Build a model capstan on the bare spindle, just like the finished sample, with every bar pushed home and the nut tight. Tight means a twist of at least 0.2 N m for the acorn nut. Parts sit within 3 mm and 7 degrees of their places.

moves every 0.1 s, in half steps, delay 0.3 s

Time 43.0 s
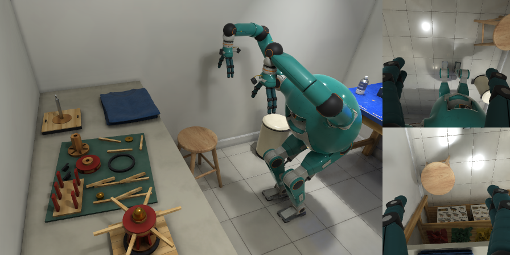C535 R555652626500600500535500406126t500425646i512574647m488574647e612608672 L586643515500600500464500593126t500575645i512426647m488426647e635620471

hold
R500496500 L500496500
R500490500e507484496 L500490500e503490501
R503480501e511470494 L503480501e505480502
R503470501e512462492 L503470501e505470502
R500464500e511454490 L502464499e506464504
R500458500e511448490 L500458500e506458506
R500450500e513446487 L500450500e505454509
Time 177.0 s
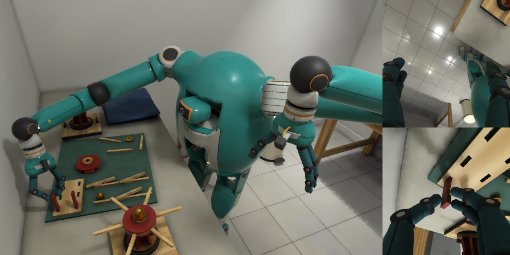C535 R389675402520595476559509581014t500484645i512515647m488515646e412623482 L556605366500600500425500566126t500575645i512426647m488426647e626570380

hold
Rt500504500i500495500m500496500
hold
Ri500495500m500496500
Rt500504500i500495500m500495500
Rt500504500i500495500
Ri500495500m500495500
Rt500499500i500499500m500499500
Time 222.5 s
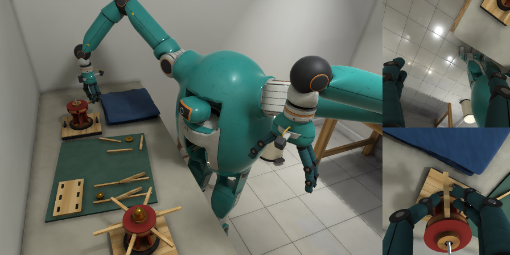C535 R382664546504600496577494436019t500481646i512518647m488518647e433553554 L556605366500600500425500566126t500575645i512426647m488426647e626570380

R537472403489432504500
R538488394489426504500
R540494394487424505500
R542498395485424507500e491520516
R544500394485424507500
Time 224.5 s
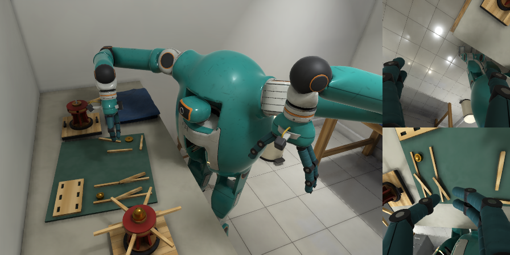C535 R433654453510595470481532593019t500481646i512518647m488518647e409611543 L556605366500600500425500566126t500575645i512426647m488426647e626570380

R524606477494480506500
R511602490497490503500
R504562499
R500520500
hold
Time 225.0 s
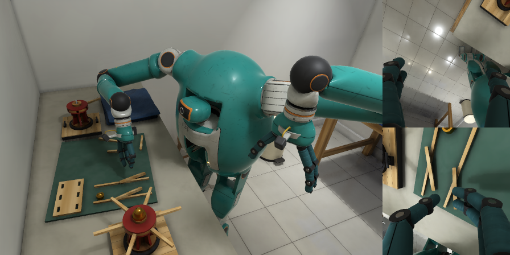C535 R446676440511593465442535574019t500481646i512518647m488518647e410631528 L556605366500600500425500566126t500575645i512426647m488426647e626569380

hold
R499514503
R501526502
R501528502
R500524500
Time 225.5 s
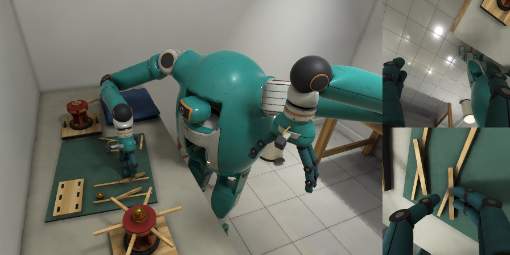C535 R447684439512593465441535573019t500481646i512518647m488518647e412635529 L556605366500600500425500566126t500575645i512426647m488426647e626569380

R500514500
Rm500501500
hold
hold
Rt500506500i500494500m500497501
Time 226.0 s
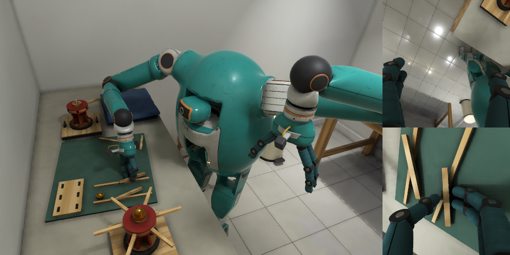C535 R447690439511593465441535573018t500481646i512518647m488516646e414638530 L556605367500600500425500566126t500575645i512426647m488426647e626569380

hold
Rm500497501
Rt500506500i500494500m500496501
Rt500506500i500494500m500496501
Rt500501499i500498499m500501500
Rt500505497i500495497m500497498
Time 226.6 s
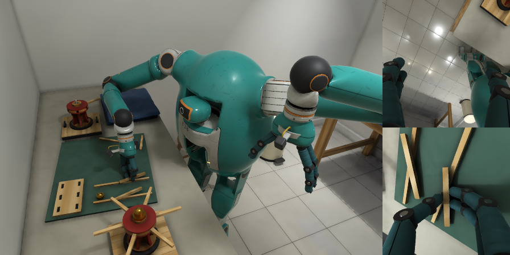C535 R447690440511593465441534573008t500487646i512512647m488512646e414638530 L556605366500600500425500566126t500575645i512426647m488426647e626569380

Rt500510495i500492496m500493497
Rt500514493i500490495m500491496
Rt500513494i500490496
Rm500491496
hold
